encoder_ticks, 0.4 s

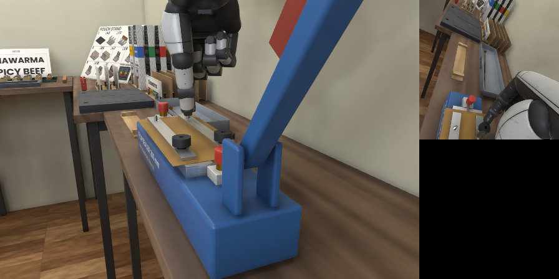R joints 18 9 85 6 100 -117, 575 -28 108, -1 0 -100, 43 90 0, 5, tips 22 48 176, 22 86 178, 10 64 90, -15 61 79, -31 59 72. Torso joints 204. Base. Camera 411 -507 205, 37 88 -31, 92 -39 0
2256,2145,3018,2118,3182,716,5,22,48,176,22,86,178,10,64,90,-15,61,79,-31,59,72,204,0,0,2048

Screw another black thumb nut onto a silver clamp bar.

2256,2143,3025,2121,3176,715,0,22,57,174,23,76,175,10,64,89,-15,62,79,-30,59,72,204,0,0,2048
